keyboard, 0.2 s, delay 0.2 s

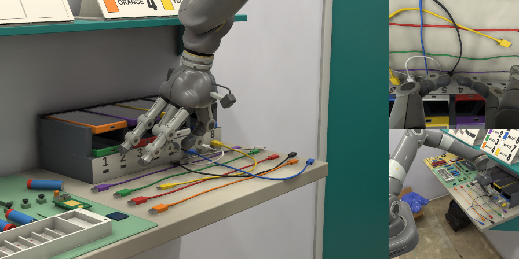R -32 312 1216, -20 97 13, -68 -4 -73, 11, tips 0 -19 157, 30 123 159, 0 15 159, -30 123 159. Camera 352, 0 22 98, 100 1 0

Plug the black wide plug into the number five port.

> f10 thumb 0 -1 1 index 0 1 -1 middle 0 1 1 ring 0 1 -1
